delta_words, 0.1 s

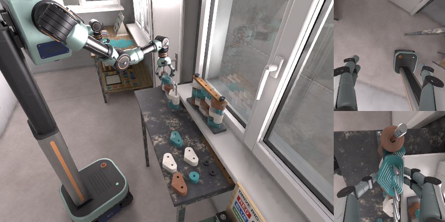R -9 638 1162, 10 100 3, 95 -10 30, 52, tips 0 -34 145, 12 35 146, -12 35 146. L -478 605 1379, 0 100 0, 65 0 -76, 126, tips 0 75 145, 12 -74 147, -12 -74 147. Base. Camera 782, 0 62 78, 100 0 0

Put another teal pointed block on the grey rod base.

R down 7 tipaway 0 close 15t500523494i500482496m500482496 L right 0 B500500500
